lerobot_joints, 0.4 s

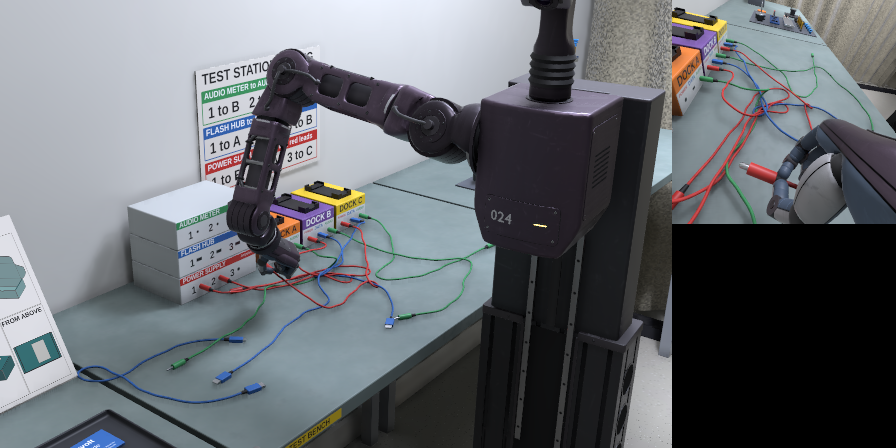R joints 23 104 -86 105 88 -65 -139, 61 -532 926, -11 -41 -91, -87 47 -10, 0, tips 14 30 91, 16 44 92, 6 38 53, -9 36 48, -18 35 44. Torso joints 772. Base. Camera 1254 444 1642, -76 -53 -37, -57 82 1
{"j1.pos": 22.8, "j2.pos": 104.2, "j3.pos": -86.0, "j4.pos": 105.2, "j5.pos": 87.8, "j6.pos": -64.8, "j7.pos": -139.0, "grip.pos": 0, "thumb_x.pos": 14.2, "thumb_y.pos": 30.4, "thumb_z.pos": 90.8, "index_x.pos": 16.0, "index_y.pos": 43.9, "index_z.pos": 91.9, "middle_x.pos": 5.8, "middle_y.pos": 38.0, "middle_z.pos": 53.3, "ring_x.pos": -8.6, "ring_y.pos": 35.9, "ring_z.pos": 47.9, "little_x.pos": -18.3, "little_y.pos": 35.0, "little_z.pos": 43.7, "t1.pos": 772.3, "forward.pos": 0.0, "left.pos": 0.0, "turn_left.pos": 0.0}

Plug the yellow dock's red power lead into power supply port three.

{"j1.pos": 22.8, "j2.pos": 104.5, "j3.pos": -85.9, "j4.pos": 105.9, "j5.pos": 87.5, "j6.pos": -64.9, "j7.pos": -138.3, "grip.pos": 0, "thumb_x.pos": 15.1, "thumb_y.pos": 35.4, "thumb_z.pos": 88.1, "index_x.pos": 16.8, "index_y.pos": 39.2, "index_z.pos": 89.6, "middle_x.pos": 5.8, "middle_y.pos": 38.0, "middle_z.pos": 53.2, "ring_x.pos": -8.6, "ring_y.pos": 36.1, "ring_z.pos": 47.6, "little_x.pos": -17.9, "little_y.pos": 34.2, "little_z.pos": 43.6, "t1.pos": 772.4, "forward.pos": 16.7, "left.pos": -24.4, "turn_left.pos": -3.9}
